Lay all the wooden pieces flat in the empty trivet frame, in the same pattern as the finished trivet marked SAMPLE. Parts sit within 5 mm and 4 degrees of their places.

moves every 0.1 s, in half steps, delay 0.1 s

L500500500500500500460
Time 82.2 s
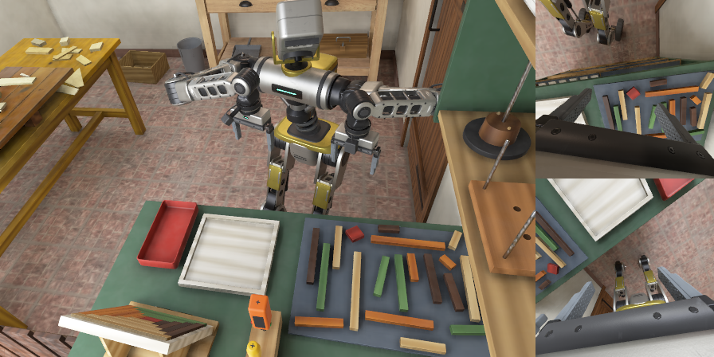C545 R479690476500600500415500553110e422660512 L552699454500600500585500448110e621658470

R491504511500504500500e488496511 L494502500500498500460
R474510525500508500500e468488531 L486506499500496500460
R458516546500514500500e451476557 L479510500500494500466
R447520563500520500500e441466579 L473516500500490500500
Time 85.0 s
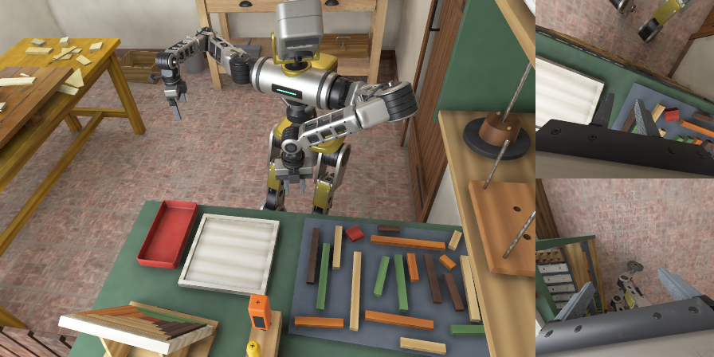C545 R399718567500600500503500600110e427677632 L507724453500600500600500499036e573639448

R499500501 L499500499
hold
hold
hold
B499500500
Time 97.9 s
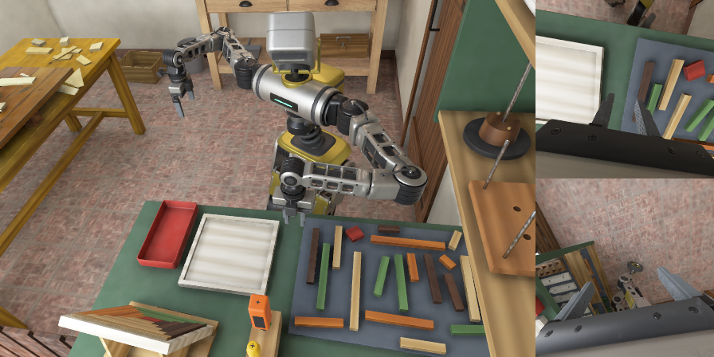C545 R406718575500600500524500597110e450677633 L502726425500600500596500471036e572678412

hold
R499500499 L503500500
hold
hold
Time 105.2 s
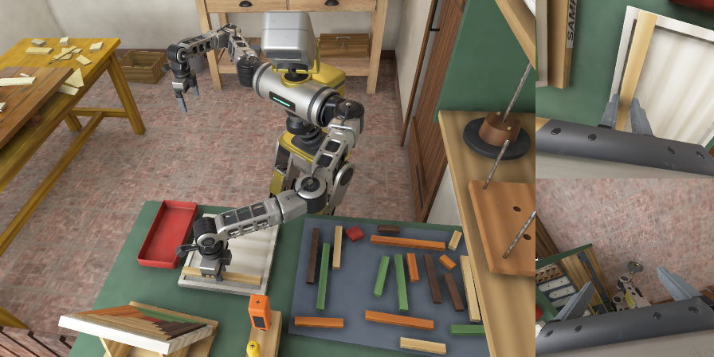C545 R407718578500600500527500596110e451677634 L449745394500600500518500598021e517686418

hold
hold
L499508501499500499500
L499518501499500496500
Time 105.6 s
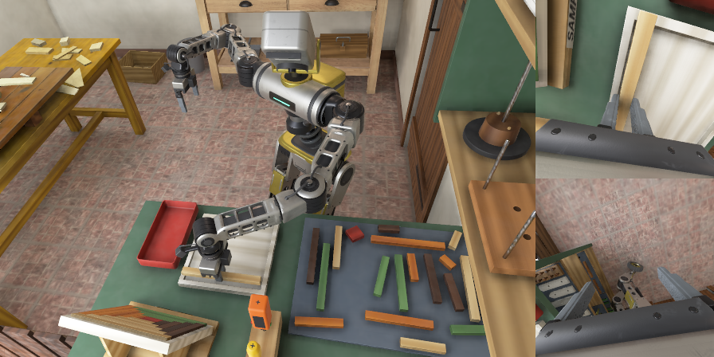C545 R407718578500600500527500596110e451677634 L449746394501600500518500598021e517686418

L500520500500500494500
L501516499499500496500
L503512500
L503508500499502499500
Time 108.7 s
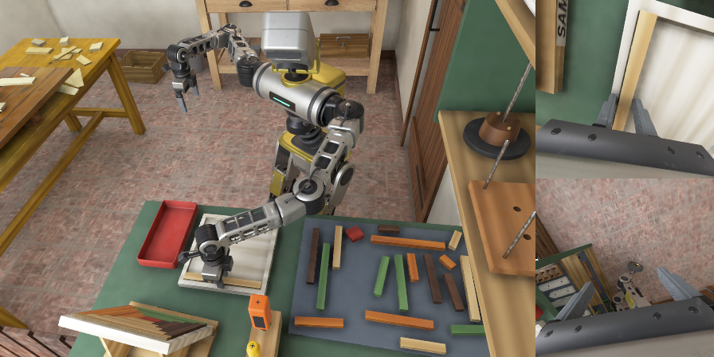C545 R407718578500600500527500596110e451677634 L450751394501600500518500598030e517688418

L521478505
L546486510
L574488514
L591490518
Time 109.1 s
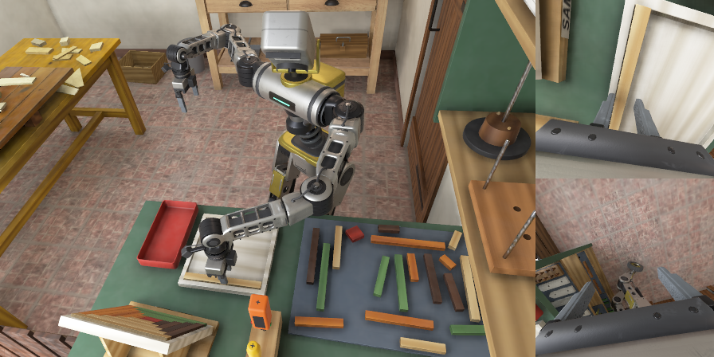C545 R407718578500600500527500596110e451677634 L457746395501600499519500598034e529686413

L595496520
L595502520
L597504519
L598502514
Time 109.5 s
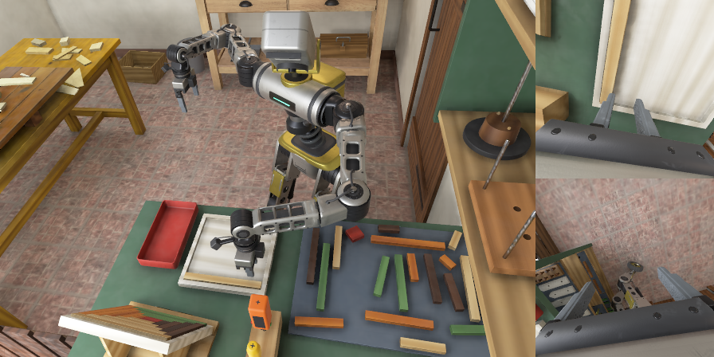C545 R407718578500600500527500596110e451677634 L478745400500600499518501598034e552686409

L597498516
L591496518
L591498521
L594502521
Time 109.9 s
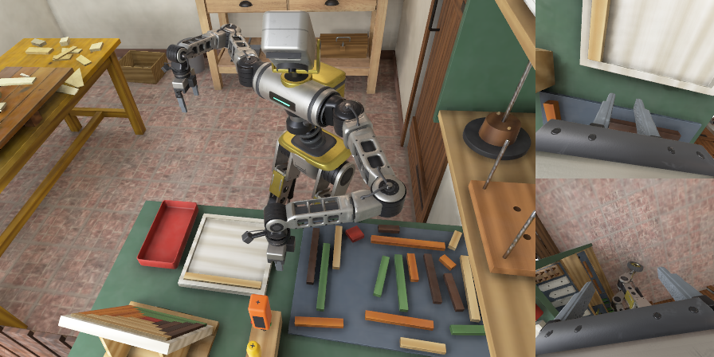C545 R407718578500600500527500596110e451677634 L499745403500600499518501598034e573684412

L595502520
L595500517
L595500517
L597500519
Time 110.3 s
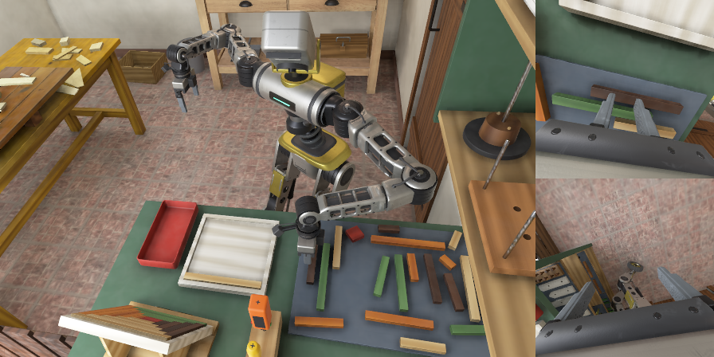C545 R407718578500600500527500596110e451677634 L520745408500600499518500598034e593681422

L597502519
L595502517e579480571
L594500516e572482578
L594498516501500501500e563478583
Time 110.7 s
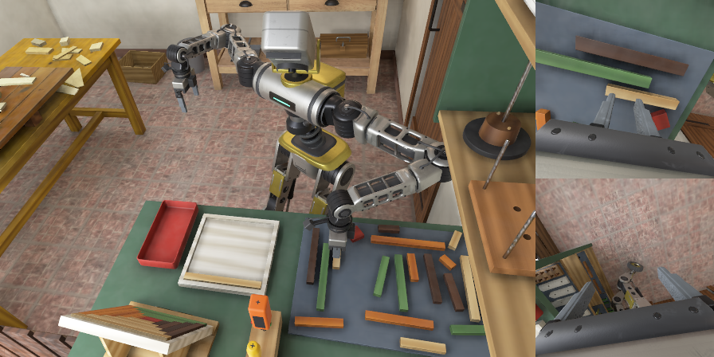C545 R407718578500600500527500596110e451678634 L542745412500600499519500598034e610676438

L594496518e554476588
L592496520e546476591
Re500502500 L592496523e538480592
L594500521e530480591
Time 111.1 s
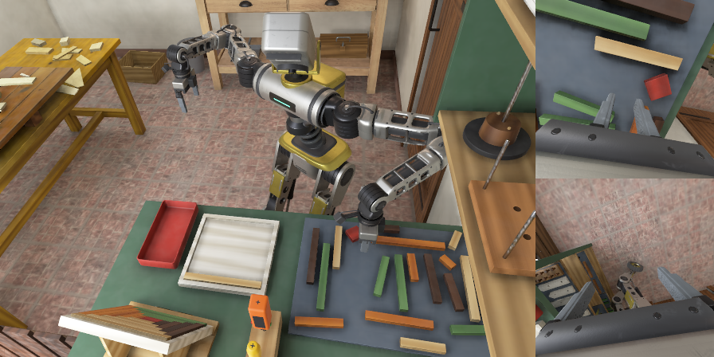C545 R407718578500600500527500596110e451678634 L563744416500600500519500598034e621671459

L595508520e520480586
Re501496501 L592512517e514486579
L574516514
L552522513
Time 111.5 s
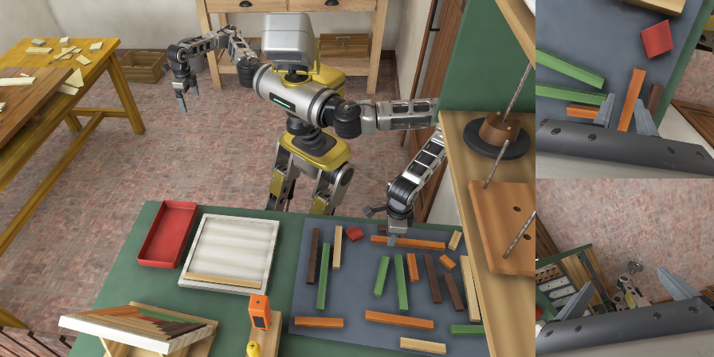C545 R407718578500600500527500596110e451677634 L583746420499600500518500598034e625667475

L527526506
L507530502
L500528500
L500520500
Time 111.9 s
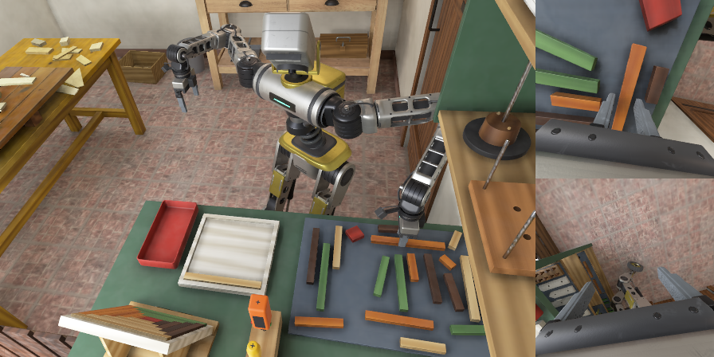C545 R407718578500600500527500596110e451677634 L588752421500600500519500598034e625668476

hold
L500502500
hold
L500500500500502500500
hold
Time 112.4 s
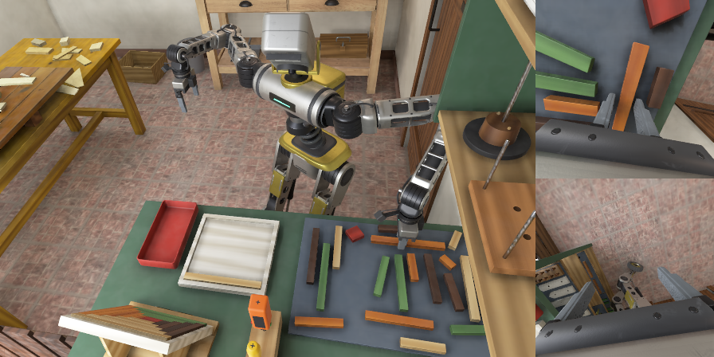C545 R407718578500600500527500596110e451677634 L588754421500600500519500598034e625668475

hold
L500500500500500500478
hold
hold
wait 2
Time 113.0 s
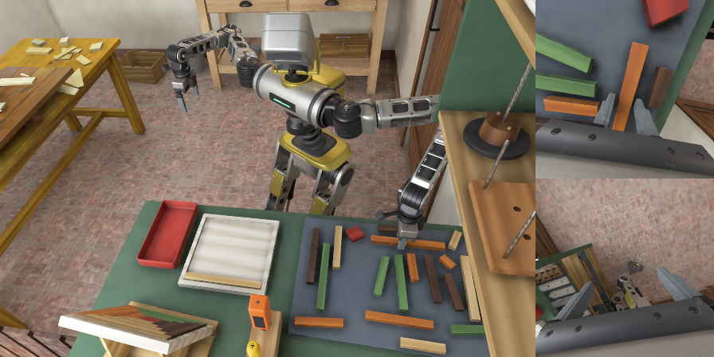C545 R407718578500600500527500596110e451677634 L588754421500600500519500598021e625668475

hold
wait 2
L500494500
L499488499
L499476499e502502509
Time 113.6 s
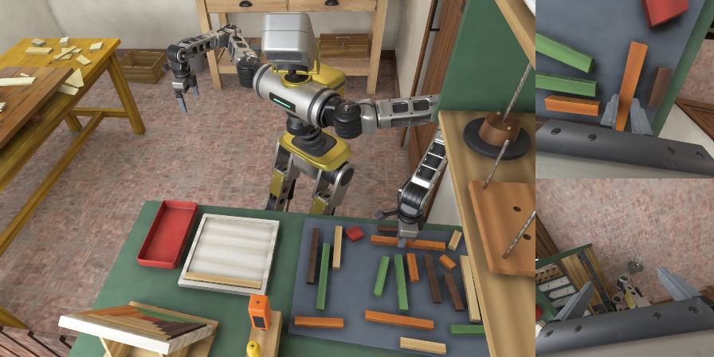C545 R407718578500600500527500596110e451677634 L588753421500600500519500598021e625667475

Re500500500 L496466498500498500500
L480468499500492500500
L456472502500486500500
L428478500500480500500
